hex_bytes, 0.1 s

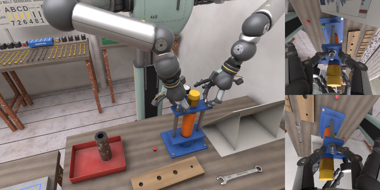R 134 462 498, 28 94 21, -60 1 80, 24, tips 0 -26 145, 23 102 129, 0 16 147, -23 101 130. L 265 462 534, -33 94 -3, 9 0 -100, 23, tips 0 24 145, 23 -98 133, 0 -17 145, -23 -96 135. Base. Camera 734, -2 62 78, 100 3 0

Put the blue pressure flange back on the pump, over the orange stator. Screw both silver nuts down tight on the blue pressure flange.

800800800800800800EF4800800800800800800800800800800800800800800800800800800E06800800800800800800800800800800800800800800800
